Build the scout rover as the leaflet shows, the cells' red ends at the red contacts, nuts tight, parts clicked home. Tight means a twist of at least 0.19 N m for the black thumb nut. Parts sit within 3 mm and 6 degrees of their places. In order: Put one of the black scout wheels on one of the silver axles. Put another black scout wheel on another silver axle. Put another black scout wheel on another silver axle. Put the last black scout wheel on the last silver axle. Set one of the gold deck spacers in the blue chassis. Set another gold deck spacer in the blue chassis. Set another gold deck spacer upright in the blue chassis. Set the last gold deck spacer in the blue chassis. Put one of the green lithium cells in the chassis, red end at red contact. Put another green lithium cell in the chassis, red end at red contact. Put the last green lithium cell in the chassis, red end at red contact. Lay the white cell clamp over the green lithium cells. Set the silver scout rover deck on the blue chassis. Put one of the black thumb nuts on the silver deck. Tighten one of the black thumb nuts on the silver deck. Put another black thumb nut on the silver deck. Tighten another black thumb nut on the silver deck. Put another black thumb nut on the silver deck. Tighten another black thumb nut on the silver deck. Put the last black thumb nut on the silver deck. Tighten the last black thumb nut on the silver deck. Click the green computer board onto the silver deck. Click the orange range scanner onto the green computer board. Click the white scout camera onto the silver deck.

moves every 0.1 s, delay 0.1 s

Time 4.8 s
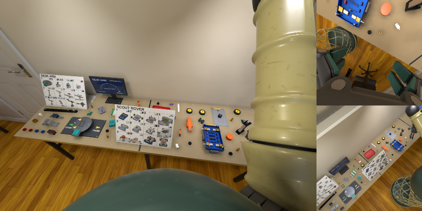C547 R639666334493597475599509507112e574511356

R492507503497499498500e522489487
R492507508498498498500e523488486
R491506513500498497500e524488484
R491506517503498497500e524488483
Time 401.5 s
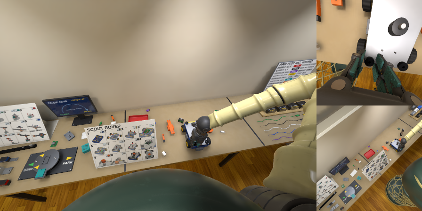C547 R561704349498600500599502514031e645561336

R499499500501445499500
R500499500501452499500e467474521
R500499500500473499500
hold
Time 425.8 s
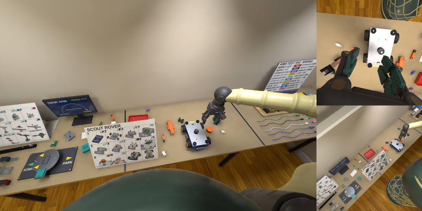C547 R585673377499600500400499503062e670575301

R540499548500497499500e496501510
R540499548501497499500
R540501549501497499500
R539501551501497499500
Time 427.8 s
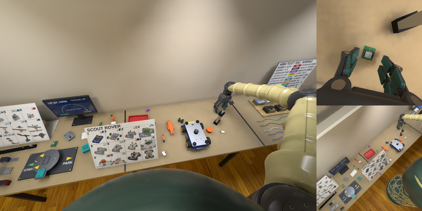C547 R635713438500600500401500487062e645592336

R500515500
R500519499
R500518499
R500512499500500499500
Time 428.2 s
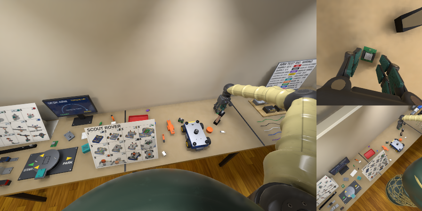C547 R635719438500600500401500487052e643595337

R499506499
R499503499
hold
hold
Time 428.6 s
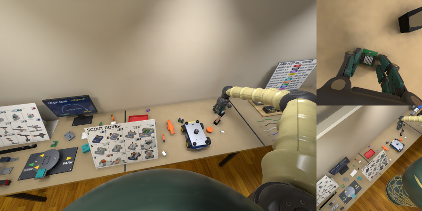C547 R636723438500600500401500487052e642597338

hold
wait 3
R500498499
hold
hold
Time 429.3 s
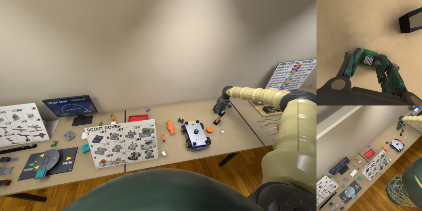C547 R636723438500600500401500487052e642597338

hold
R499500500
hold
hold
R499499499500500500460
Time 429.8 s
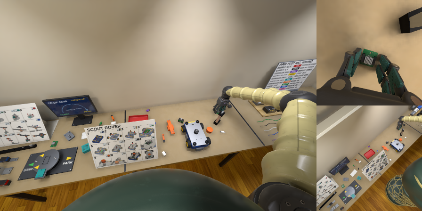C547 R636723438500600500401500487052e642597338

R499499499500500500460
R499499500500500500460
R499499500500500500490
R499499499500500500490
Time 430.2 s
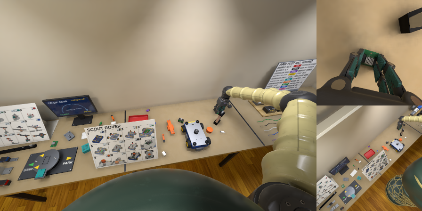C547 R636723438500600500401500487037e642597338

R500499499500500500490
hold
R499495500
R499490500
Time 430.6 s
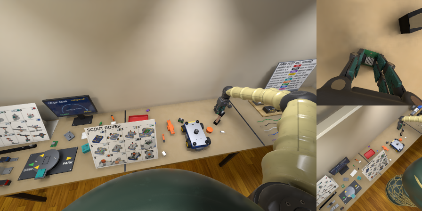C547 R636723437500600500401500487037e642597338

R500483500
R500480499
R500485499
hold
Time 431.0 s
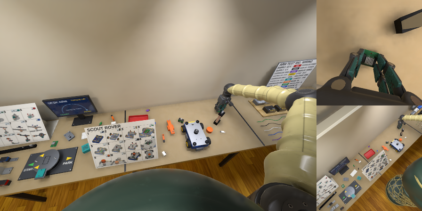C547 R636716438500600501401500487037e644593337

hold
hold
hold
hold
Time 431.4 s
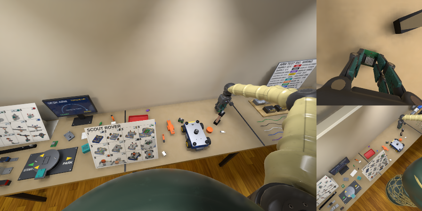C547 R636716437500600500401500487037e645593336

R499487500500499500500
R499473500500496500500
R500455500500492500500
R500443499500489500500
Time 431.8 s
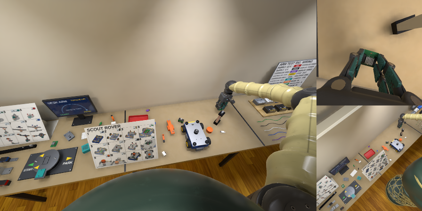C547 R636708437500600500401500483037e646590335

R497437499500486500500
R495437497499484500500
R489440490499484500500e516480480
R483448480499484500500e518484476
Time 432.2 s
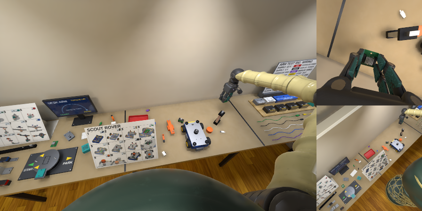C547 R635681437500600501407501462037e653578328

R475460468499483500500e520489471
R468472459499482500500
R463485454499481500500
R460494453499480500500
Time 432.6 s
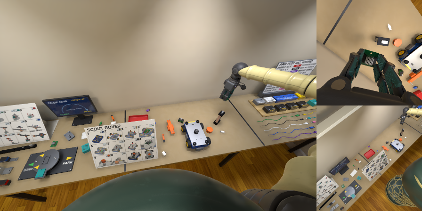C547 R623666422501600502420502439037e662573315

R458500452498479501500
R457501450498478501500
R457501449499478500500
R457500449499479500500
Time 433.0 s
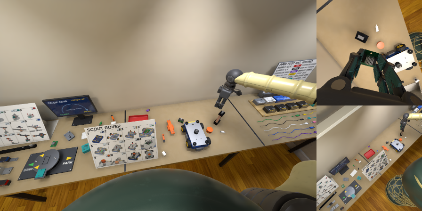C547 R605665401501600501444501417037e668573305

R458500450499479501500
R459501450499479501500
R458503449499480500500
R459507449499481500500e501505499
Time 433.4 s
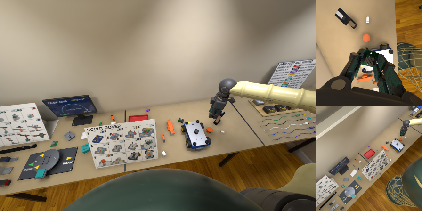C547 R588666379500600501472501404037e671574299

R462514454499482501500e498507504
R467523462499484501500
R477534474499486501500
R486544484499487500500
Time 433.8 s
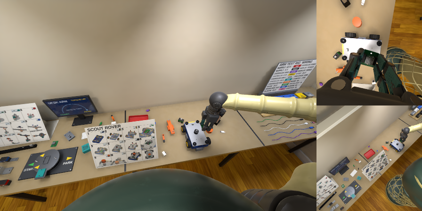C547 R573674361500600501497501400037e670577301

R494552493500488500500
R498553498500489501500
R499543500500492501500
R500529500501496500500e493511510
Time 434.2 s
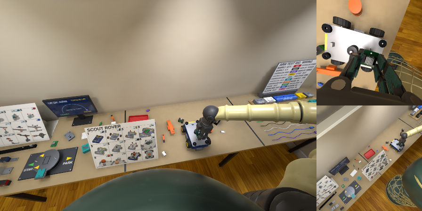C547 R570696358500600500515500401037e665580310

R500514499
hold
hold
hold
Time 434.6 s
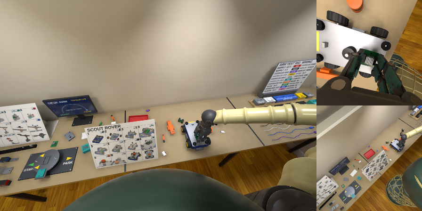C547 R570701359500600501517501401037e664583313

hold
hold
R500500500
R500501501
hold
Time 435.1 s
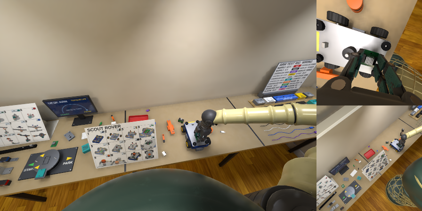C547 R570701359500600501517501401037e664583313

hold
hold
R499500499
R499502499
R500504500
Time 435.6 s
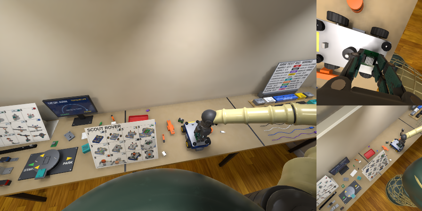C547 R570702359500600501517501401037e664583313

R500505500
R500505500
R499505500
R499505500
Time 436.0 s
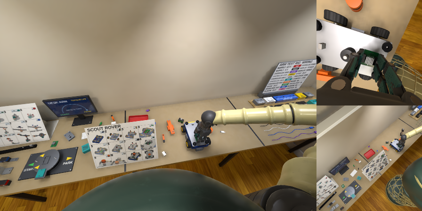C547 R571704359500600501517501401037e663584314

hold
R500500500
hold
hold
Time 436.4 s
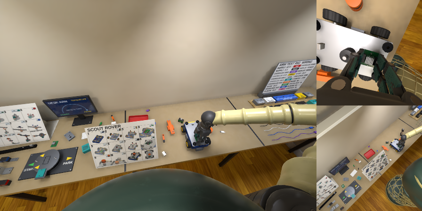C547 R571705359500600500517500401037e663584314

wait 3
R499500500500500500514
R499499500500500500507
hold
hold
R500499500
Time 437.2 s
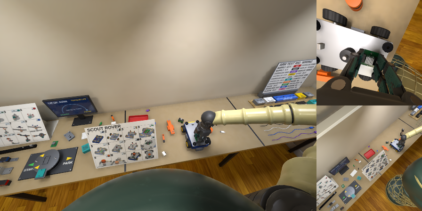C547 R571705359500600500517500401037e663584314

hold
hold
R499499500
hold
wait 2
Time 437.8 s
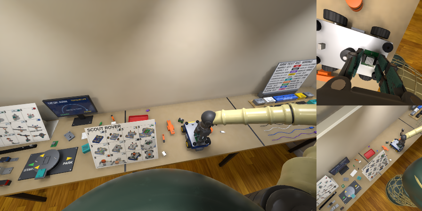C547 R571704359500600500517500401044e663584314

R500489500
R501478502
R509472509500501500500
R518474517500503500526
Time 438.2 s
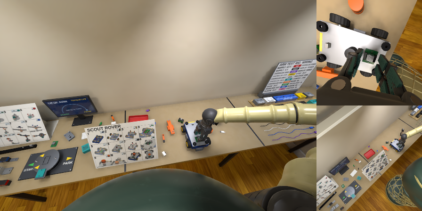C547 R571698360500600501517501401044e664582312

R529489526500505500500
R537507533500507500500
R539521536499508500500
R539529535499509499500
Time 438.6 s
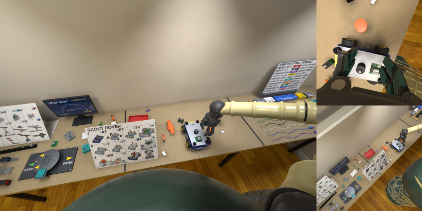C547 R585696372499600500508500400070e668580306

R537532533500508499500e495507509
R534530529501507500500e496509507
R525525519
R513519510501502499500
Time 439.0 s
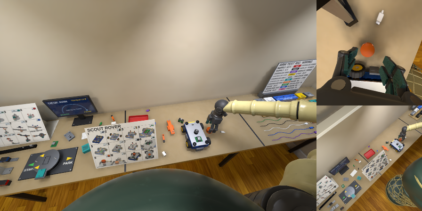C547 R601709386499600499497499400070e665583310

R504510503
R500503500
hold
R499499499
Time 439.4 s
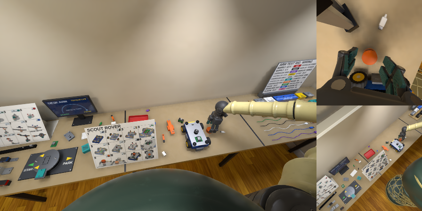C547 R603713387500600500496500400070e664584312

hold
hold
R498507499500500500492
R497514498
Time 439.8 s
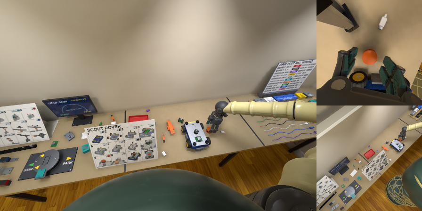C547 R602714387500600500496500400070e664584312

R498518498
R498517499
R499512500
R500506500
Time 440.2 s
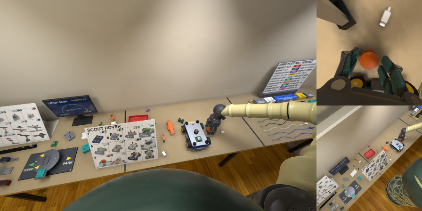C547 R602721386500600500496500400062e662586316

R499502499
R499501499
hold
hold
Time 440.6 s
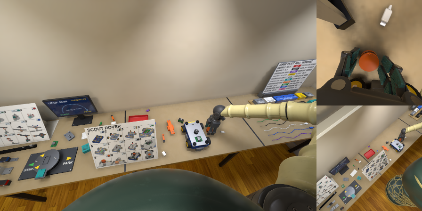C547 R602723387500600500496500400062e661587317

R499499500500500500460
R499499500500500500460
R500500500500500500460
R500500499500500500460
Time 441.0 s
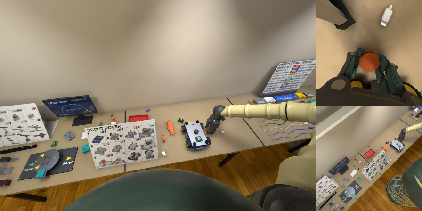C547 R602723387500600500496500400046e661587317

R500500499500501500490
R499500500500500500490
R499500500500500500490
R499496500
R500490499
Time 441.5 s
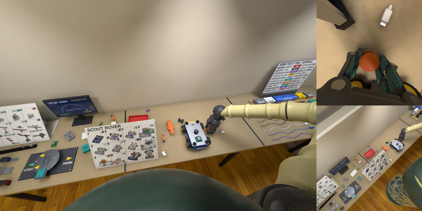C547 R602723387500600500495500400046e661587317

R500482499
R499479499
R499485499
hold
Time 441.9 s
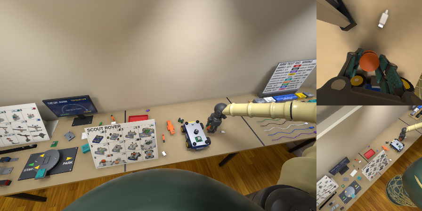C547 R602716386500600500495500400046e663584314

hold
hold
R495487499500496500500
R489473497500492500500
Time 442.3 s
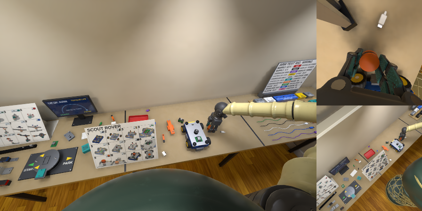C547 R602715386500600500495500400046e663584313

R481459492500483500500e507492488
R473452487500475500500e509491485
R462457482500470500500
R452468478499468500500
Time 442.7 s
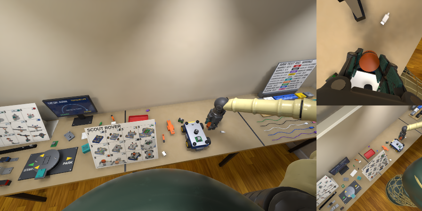C547 R594699383499600501520501402046e667580308

R446484477499470499500
R448497478499475499500
R463507485499485500500
R481511492500494501500
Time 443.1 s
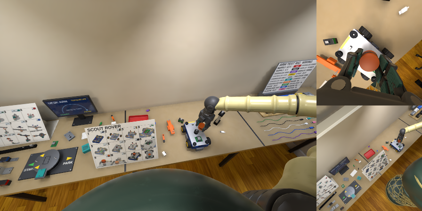C547 R573691373501600500559500420046e662578315

R493508496500498501500
R499503498
hold
hold
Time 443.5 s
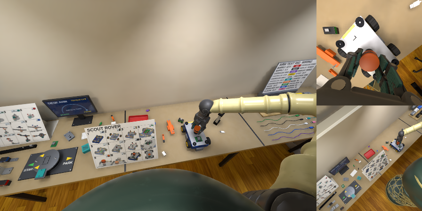C547 R568694371500600500564500423046e659578320

R500500500500500501500
R500501501e501505497
Re502503498
hold
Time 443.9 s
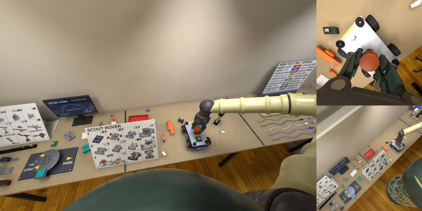C547 R568695372499600500564500423046e660579319

hold
hold
hold
R500500501
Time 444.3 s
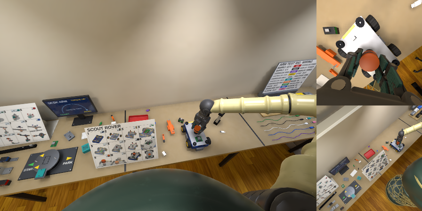C547 R568694372499600500564501423046e660579319

R500502501
R499503501
R499504500
R499505500
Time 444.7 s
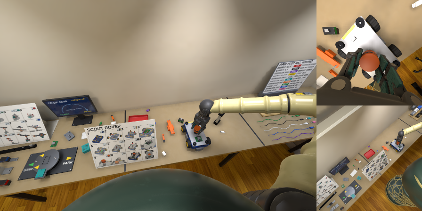C547 R568695372499600500564500423046e660579319

R499506500
R499506500
R499505500
R499503500
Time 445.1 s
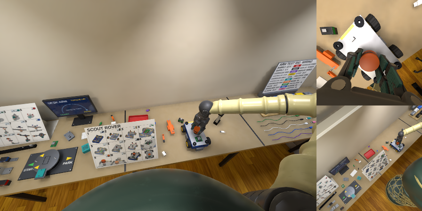C547 R568698372499600500564500423046e659580320

R499499500
hold
hold
hold
